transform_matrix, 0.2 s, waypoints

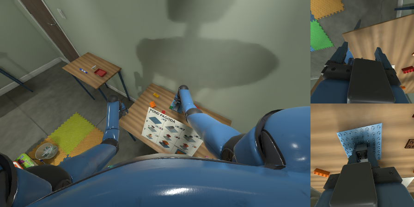R 598 -308 803, 1 0 -100, -59 -81 -1, 31. L 537 220 852, 0 0 -100, 41 -91 0, 84. Base. Camera 96 -9 1679, 52 -8 -85, -14 -99 0
right matrix: 0.808 -0.589 0.007 0.598 -0.589 -0.808 0.002 -0.308 0.004 -0.006 -1.000 0.803; gripper: 0.031
left matrix: 0.914 0.405 -0.004 0.537 0.405 -0.914 -0.002 0.220 -0.005 0.000 -1.000 0.852; gripper: 0.084
base: 0.000 0.000 0.000

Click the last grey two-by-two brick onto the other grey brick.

right matrix: 0.809 -0.588 0.003 0.598 -0.588 -0.809 0.002 -0.308 0.002 -0.003 -1.000 0.795; gripper: 0.018
left matrix: 0.914 0.405 -0.006 0.538 0.405 -0.914 -0.001 0.219 -0.006 -0.002 -1.000 0.852
